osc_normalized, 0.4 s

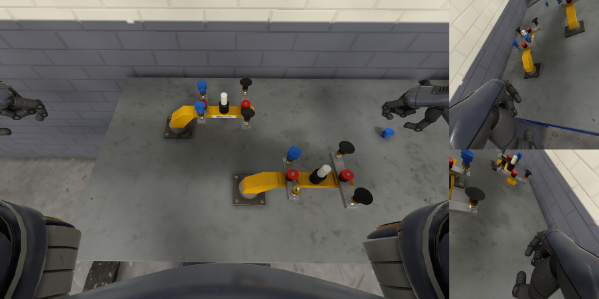R 431 -478 162, 0 1 -100, 62 78 1, 17, tips 17 24 107, 17 69 108, 6 43 74, -10 40 66, -21 39 59. L 364 453 236, 0 0 -100, -57 82 0, 33, tips 15 -14 109, 15 -80 110, 6 -43 74, -10 -40 66, -22 -39 59. Base. Head 0 60. Camera 99 0 594, 50 0 -87, 0 -100 0

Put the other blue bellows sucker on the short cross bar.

[0.295, -0.479, -0.175, 0.000, 0.004, -0.191, 0.64, 0.000, 0.000, 0.000, 0.000, 0.000, 0.000, 0.000, 0.000, 0.000, 0.000, 0.000, 0.000, 0.000, 0.000, 0.000, 0.000, 0.000, 0.000, 0.000, 0.000, 0.000, 0.30, 0.000, 0.000, 0.000, 0.000, 0.000, 0.000, 0.000, 0.000, 0.000, 0.000, 0.000, 0.000, 0.000, 0.000, 0.000, 0.000, 0.000, 0.000, 0.000, 0.000]
